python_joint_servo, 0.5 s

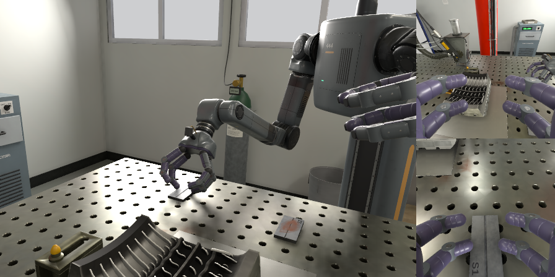R joints 7 4 -30 110 16 -72 79, 647 46 25, 49 49 -72, 71 -71 0, 57, tips 22 -38 164, 22 39 165, -22 29 163, -22 -30 163. L joints -38 45 58 110 -65 66 -151, 514 486 321, 78 -51 -35, -57 -82 -8, 56, tips 22 37 163, 22 -37 163, -22 -37 163, -22 37 163. Torso joints 666. Camera 844 837 402, -31 -91 -27, -95 31 4
right.servo_j([0.127, 0.068, -0.527, 1.927, 0.286, -1.255, 1.371])
right.gripper.move(0.057)
right.move_thumb(0.022, -0.038, 0.164)
right.move_index(0.022, 0.039, 0.165)
right.move_middle(-0.022, 0.029, 0.163)
right.move_ring(-0.022, -0.030, 0.163)
left.servo_j([-0.660, 0.783, 1.020, 1.927, -1.133, 1.148, -2.629])
left.gripper.move(0.056)
left.move_thumb(0.022, 0.037, 0.163)
left.move_index(0.022, -0.037, 0.163)
left.move_middle(-0.022, -0.037, 0.163)
left.move_ring(-0.022, 0.037, 0.163)
torso.move(0.666)

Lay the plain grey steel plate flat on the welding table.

right.servo_j([0.123, 0.069, -0.525, 1.938, 0.288, -1.262, 1.372])
right.gripper.move(0.059)
right.move_middle(-0.022, 0.033, 0.166)
right.move_ring(-0.022, -0.033, 0.166)
left.gripper.move(0.055)
